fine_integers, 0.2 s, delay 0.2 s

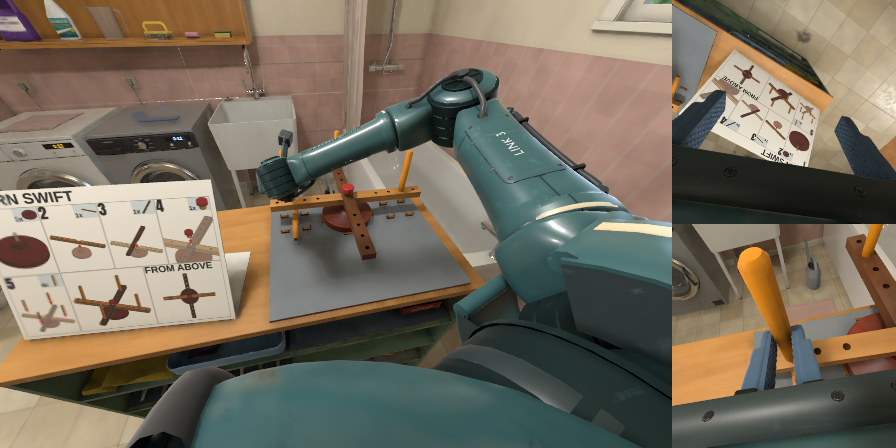R 609 -179 168, 78 -29 -55, -32 -94 4, 16. L 354 221 491, 0 0 -100, 0 100 0, 110. Base. Head -29 43. Camera 101 -40 495, 63 -36 -69, -49 -87 0
60898,-17943,16814,25802,-4034,13753,1636,35376,22078,49110,-26,31407,-10,11000,0,0,0,-5106,7569

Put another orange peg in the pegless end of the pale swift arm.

61407,-17834,16283,25654,-3992,14764,736,35371,22049,49123,-24,31407,-2,11000,-23,-2,-2,-5104,7567
